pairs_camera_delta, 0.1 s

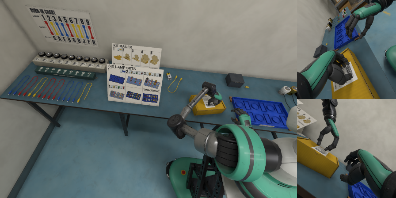R 609 115 985, -11 -24 96, -4 -97 -25, 43, tips 15 18 124, 21 76 125, 4 76 126, -13 75 121, -28 77 110. L 478 38 1025, -5 57 82, -99 7 -10, 27, tips 15 -25 124, 21 -67 125, 4 -67 125, -12 -65 121, -28 -68 109. Base. Camera 1746, 5 -57 -82

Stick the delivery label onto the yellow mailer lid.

R: position x=+21 y=-13 z=-10 rotation rx=-1.0 ry=+0.2 rz=+0.4 grip=+31 thumb thumb_x=+0 thumb_y=-18 thumb_z=+0 index index_x=+0 index_y=+17 index_z=+0 middle middle_x=+0 middle_y=+17 middle_z=+0 ring ring_x=+0 ring_y=+17 ring_z=+0 little little_x=+1 little_y=+14 little_z=-1 | L: position x=-23 y=-10 z=-17 rotation rx=+0.4 ry=-0.2 rz=-2.9 grip=+31 thumb thumb_x=+0 thumb_y=+16 thumb_z=+0 index index_x=+0 index_y=-18 index_z=+0 middle middle_x=+0 middle_y=-18 middle_z=+0 ring ring_x=+0 ring_y=-18 ring_z=+1 little little_x=+0 little_y=-17 little_z=+0 | base forward=+0 left=+0 turn_left=+0.0
